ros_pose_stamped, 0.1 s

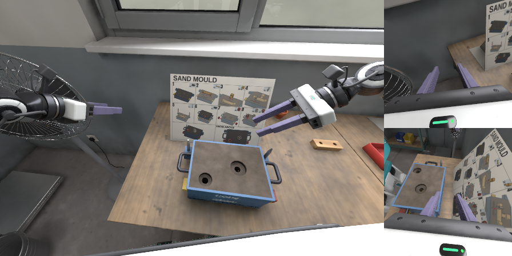R 420 -269 189, 15 70 -69, 97 -23 -2, 53. L 565 265 190, 69 -33 -64, -42 -91 0, 60. Base. Head -6 48. Camera 148 -8 513, 66 -7 -75, -10 -99 0
right_pose: {position: {x: 0.4203, y: -0.2685, z: 0.1885}, orientation: {x: -0.724, y: -0.568, z: -0.300, w: 0.250}}
right_gripper: {position: 0.0526}
left_pose: {position: {x: 0.5650, y: 0.2650, z: 0.1904}, orientation: {x: 0.885, y: -0.196, z: 0.412, w: 0.093}}
left_gripper: {position: 0.0597}
base: {forward: 0.0000, left: 0.0000, turn_left: 0.000}
head: {pan: -0.104, tilt: 0.846}

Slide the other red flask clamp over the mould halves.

right_pose: {position: {x: 0.4218, y: -0.2895, z: 0.1876}, orientation: {x: -0.771, y: -0.504, z: -0.314, w: 0.230}}
left_pose: {position: {x: 0.5650, y: 0.2651, z: 0.1903}, orientation: {x: 0.885, y: -0.196, z: 0.412, w: 0.093}}
base: {forward: -0.0001, left: 0.0001, turn_left: 0.000}
